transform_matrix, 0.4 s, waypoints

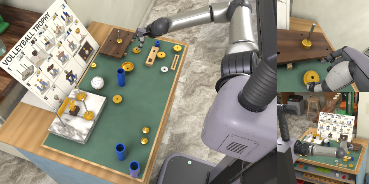R 497 -411 62, 28 25 -93, 65 -76 0, 33, tips 13 8 105, 12 70 105, 5 36 62, -8 34 55. Base. Camera 207 372 866, 19 -53 -83, -94 -33 -1
matrix: 0.704 0.651 0.284 0.497 0.603 -0.759 0.245 -0.411 0.375 -0.001 -0.927 0.062; gripper: 0.033; thumb: 0.013 0.008 0.105; index: 0.012 0.070 0.105; middle: 0.005 0.036 0.062; ring: -0.008 0.034 0.055
base: 0.000 0.000 0.000

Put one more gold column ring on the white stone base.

matrix: 0.704 0.651 0.284 0.495 0.603 -0.759 0.246 -0.412 0.376 -0.001 -0.927 0.023
